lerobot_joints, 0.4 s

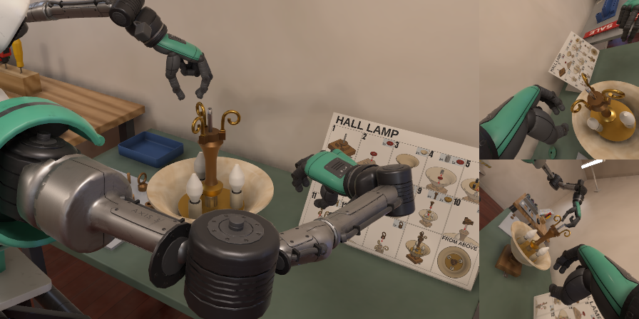R joints 82 83 -81 85 160 -69 -109, 490 -340 992, 34 47 -81, 0 86 50, 28, tips 15 25 124, 24 68 125, 6 69 125, -10 40 66, -21 39 60. L joints 112 40 -87 109 78 -66 43, 511 14 1086, 7 -4 -100, -85 53 -7, 24, tips 15 -28 124, 24 -66 125, 7 -66 125, -10 -41 62, -22 -40 57. Torso joints 239. Base. Camera -200 -813 1504, 64 61 -47, 69 -72 1
{"right_j1.pos": 81.8, "right_j2.pos": 83.0, "right_j3.pos": -81.5, "right_j4.pos": 85.3, "right_j5.pos": 159.7, "right_j6.pos": -69.4, "right_j7.pos": -108.7, "right_grip.pos": 29, "right_thumb_x.pos": 15.0, "right_thumb_y.pos": 25.1, "right_thumb_z.pos": 124.1, "right_index_x.pos": 23.9, "right_index_y.pos": 67.7, "right_index_z.pos": 125.1, "right_middle_x.pos": 6.2, "right_middle_y.pos": 68.5, "right_middle_z.pos": 125.3, "right_ring_x.pos": -9.7, "right_ring_y.pos": 39.9, "right_ring_z.pos": 65.9, "right_little_x.pos": -21.1, "right_little_y.pos": 38.7, "right_little_z.pos": 59.9, "left_j1.pos": 112.1, "left_j2.pos": 39.7, "left_j3.pos": -87.1, "left_j4.pos": 109.0, "left_j5.pos": 77.8, "left_j6.pos": -66.1, "left_j7.pos": 42.7, "left_grip.pos": 25, "left_thumb_x.pos": 15.1, "left_thumb_y.pos": -27.6, "left_thumb_z.pos": 124.0, "left_index_x.pos": 23.8, "left_index_y.pos": -66.4, "left_index_z.pos": 125.0, "left_middle_x.pos": 6.9, "left_middle_y.pos": -66.4, "left_middle_z.pos": 124.9, "left_ring_x.pos": -10.0, "left_ring_y.pos": -41.1, "left_ring_z.pos": 62.1, "left_little_x.pos": -21.6, "left_little_y.pos": -39.6, "left_little_z.pos": 57.2, "t1.pos": 239.4, "forward.pos": 0.0, "left.pos": 0.0, "turn_left.pos": 0.0}

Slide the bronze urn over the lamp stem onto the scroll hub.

{"right_j1.pos": 82.0, "right_j2.pos": 83.1, "right_j3.pos": -81.4, "right_j4.pos": 85.4, "right_j5.pos": 159.6, "right_j6.pos": -69.5, "right_j7.pos": -108.5, "right_grip.pos": 30, "right_thumb_x.pos": 15.1, "right_thumb_y.pos": 24.9, "right_thumb_z.pos": 124.1, "right_index_x.pos": 23.9, "right_index_y.pos": 67.3, "right_index_z.pos": 125.0, "right_middle_x.pos": 6.2, "right_middle_y.pos": 68.6, "right_middle_z.pos": 125.3, "right_ring_x.pos": -9.7, "right_ring_y.pos": 39.9, "right_ring_z.pos": 65.8, "right_little_x.pos": -20.8, "right_little_y.pos": 38.6, "right_little_z.pos": 60.0, "left_j1.pos": 103.1, "left_j2.pos": 50.4, "left_j3.pos": -90.6, "left_j4.pos": 108.6, "left_j5.pos": 84.6, "left_j6.pos": -53.8, "left_j7.pos": 15.7, "left_grip.pos": 25, "left_thumb_x.pos": 15.3, "left_thumb_y.pos": -27.3, "left_thumb_z.pos": 124.0, "left_index_x.pos": 24.3, "left_index_y.pos": -66.5, "left_index_z.pos": 125.2, "left_middle_x.pos": 5.9, "left_middle_y.pos": -66.4, "left_middle_z.pos": 124.9, "left_ring_x.pos": -10.0, "left_ring_y.pos": -41.0, "left_ring_z.pos": 64.9, "left_little_x.pos": -21.3, "left_little_y.pos": -39.4, "left_little_z.pos": 58.8, "t1.pos": 238.2, "forward.pos": 0.0, "left.pos": -0.1, "turn_left.pos": 0.0}
